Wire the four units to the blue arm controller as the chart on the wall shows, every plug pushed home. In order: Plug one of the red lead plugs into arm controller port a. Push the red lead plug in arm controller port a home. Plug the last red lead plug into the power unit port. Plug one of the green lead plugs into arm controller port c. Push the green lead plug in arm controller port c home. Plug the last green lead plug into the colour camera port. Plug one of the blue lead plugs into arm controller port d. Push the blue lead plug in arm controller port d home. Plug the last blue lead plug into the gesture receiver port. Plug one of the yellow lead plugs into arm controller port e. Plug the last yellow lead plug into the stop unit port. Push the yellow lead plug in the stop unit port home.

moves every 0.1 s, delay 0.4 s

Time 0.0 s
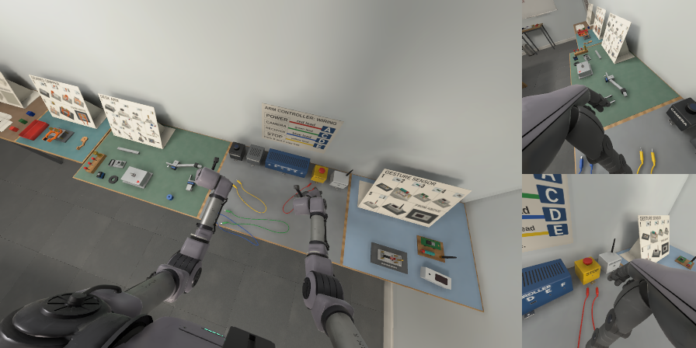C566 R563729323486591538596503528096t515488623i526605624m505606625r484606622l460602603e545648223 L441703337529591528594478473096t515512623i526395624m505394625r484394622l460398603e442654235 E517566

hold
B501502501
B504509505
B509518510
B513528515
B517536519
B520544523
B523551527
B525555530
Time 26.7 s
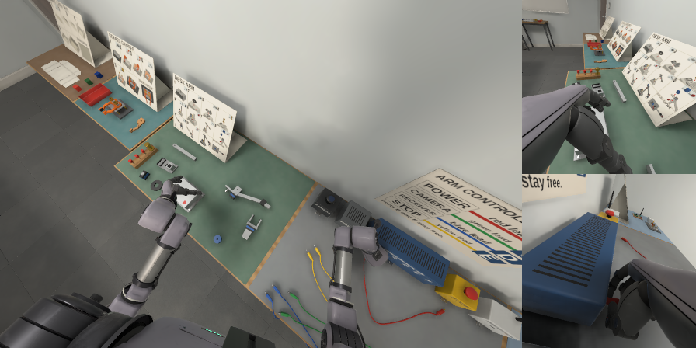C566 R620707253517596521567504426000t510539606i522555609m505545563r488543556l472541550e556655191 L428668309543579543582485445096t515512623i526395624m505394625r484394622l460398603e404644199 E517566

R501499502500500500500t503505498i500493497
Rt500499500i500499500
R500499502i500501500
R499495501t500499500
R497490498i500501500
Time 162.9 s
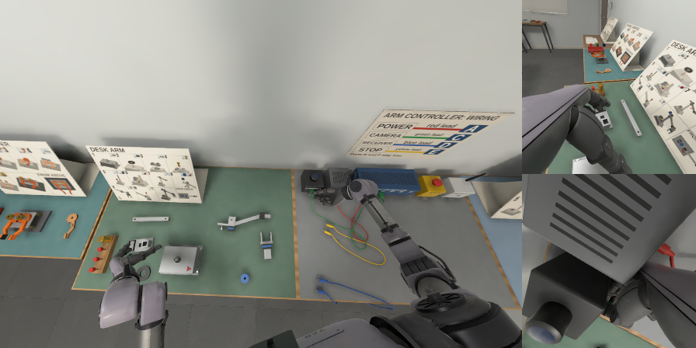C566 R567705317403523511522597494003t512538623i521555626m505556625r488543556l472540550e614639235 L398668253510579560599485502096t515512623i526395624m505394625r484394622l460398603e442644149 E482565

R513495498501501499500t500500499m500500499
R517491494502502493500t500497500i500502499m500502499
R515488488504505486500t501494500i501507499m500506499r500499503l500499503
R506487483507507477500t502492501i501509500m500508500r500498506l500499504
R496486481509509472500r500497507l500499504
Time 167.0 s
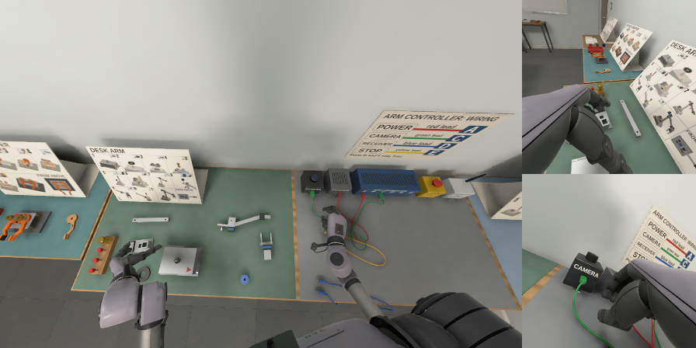C566 R574700291501584554527448581021t515529625i522565626m505565625r489540566l473538560e597637179 L398668254510579560599485502096t515512623i526395624m505394625r484394622l460398603e442644149 E482565

R500500499500499500500 B481506500
B471511500
R500501497500500500500 B461514500
B452517500
R500500499 B445519500
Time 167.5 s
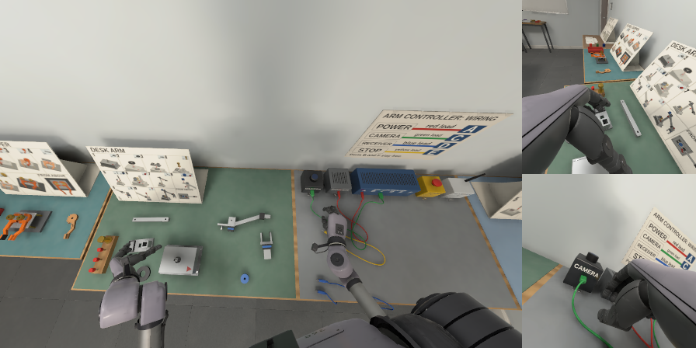C566 R574700291500584555526447581021t515529625i522565626m505565625r489540566l473538560e598636179 L398668254510579560599485502096t515512623i526395624m505394625r484394622l460398603e442645148 E482565

R500500498 B440521499
B436522499
B435523500
B435523500
B438522500
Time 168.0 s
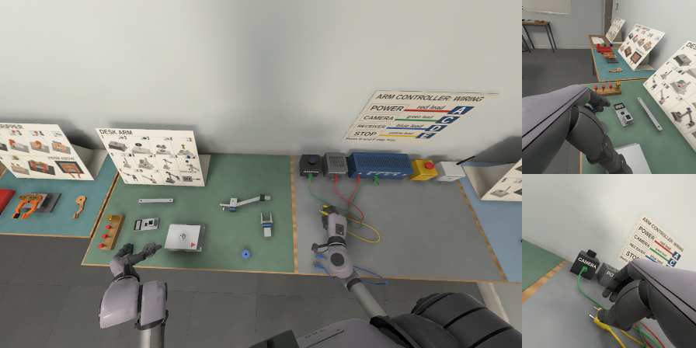C566 R574700291500584555526447581021t515529625i522565626m505565625r489540566l473538560e598636183 L398668254510579560599485502096t515512623i526395624m505394625r484394622l460398603e442645152 E482565

B442520500
B447518500
B454516500
B462514500
B472510500
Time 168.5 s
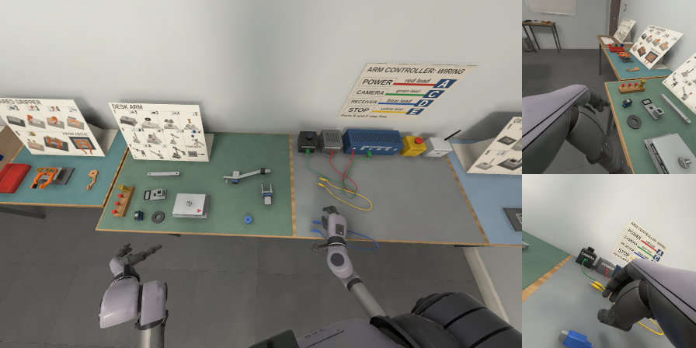C566 R574700291500584555526447581021t515529625i522565626m505565625r489540566l473538560e598636180 L398668254510579560599485502096t515512623i526395624m505394625r484394622l460398603e442644149 E482565

B482506500
B493502500
hold
hold
hold
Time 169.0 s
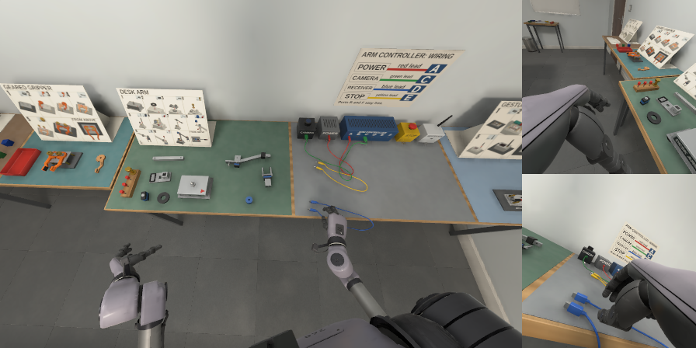C566 R574700290500584555526447581021t515529625i522565626m505565625r489540566l473538560e598636181 L398668254510579560599485502096t515512623i526395624m505394625r484394622l460398603e442644150 E482565

hold
hold
hold
R496502504497501499500
R491505509493502498500
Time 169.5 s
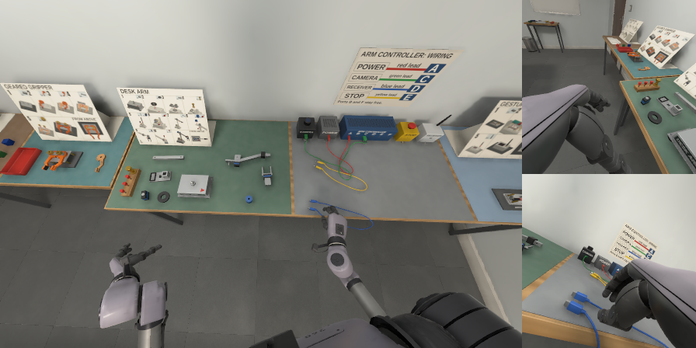C566 R574700291500584555526447581021t515529625i522565626m505565625r489540566l473538560e598636180 L398668254510579560599485502096t515512623i526395624m505394625r484394622l460398603e442644149 E482565

R484508517488502498500
R481511521485503497500
R482514517487502497500
R488517509491501498500
R496517503
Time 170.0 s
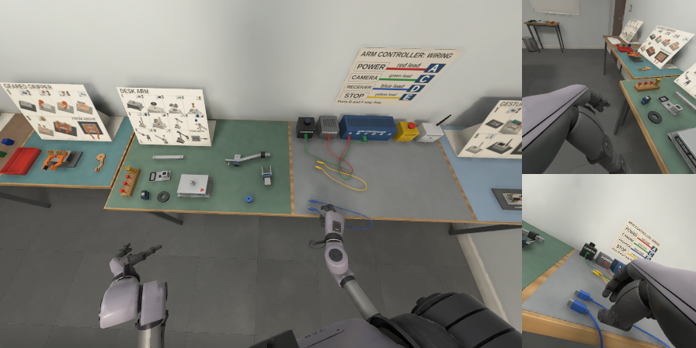C566 R572701293503587549526452584021t515529625i522565626m505565625r489540566l473538560e593639180 L398668254510579560599485502096t515512623i526395624m505394625r484394622l460398603e442644149 E482565

R501513500
R501509500
hold
hold
Rt500497500
